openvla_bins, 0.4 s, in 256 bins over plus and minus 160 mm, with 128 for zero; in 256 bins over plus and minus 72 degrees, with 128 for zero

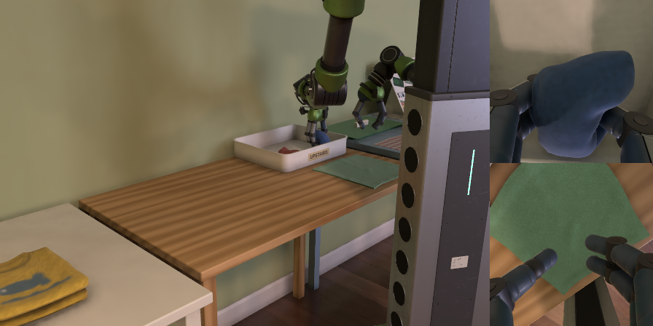R 435 -135 1780, 1 95 31, 100 -4 7, 27, tips 0 -22 146, 12 21 146, -12 21 146. L 280 -82 1974, 1 95 30, 75 -21 63, 1, tips 0 6 142, 12 -11 146, -12 -11 146. Base. Camera 589, -1 -95 -31

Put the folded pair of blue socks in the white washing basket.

128 128 128 128 128 128 55 128 128 128 128 128 128 128 128 128 128 141 132 128 128 128 0 128 128 128 128 128 128 128 128 128 128 128 128
